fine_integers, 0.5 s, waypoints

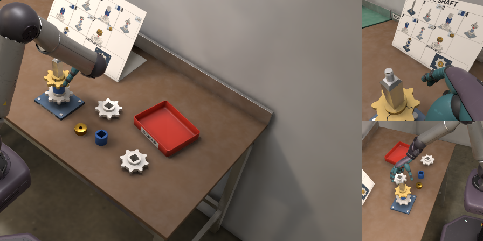R 523 89 168, -17 49 -86, 94 33 -1, 96, tips 15 -9 124, 23 103 125, 7 103 126, -10 40 66, -22 39 60. Camera -409 -765 1320, 63 28 -73, 54 -83 15
52306,8875,16826,-15446,-21720,-4229,9600,1489,-888,12400,2347,10304,12515,676,10256,12571,-976,4033,6598,-2152,3875,5985

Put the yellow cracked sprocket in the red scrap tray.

50733,13687,15637,-15459,-21720,-4246,9564,1498,-863,12440,2353,10293,12519,669,10221,12566,-978,4037,6573,-2133,3872,5993
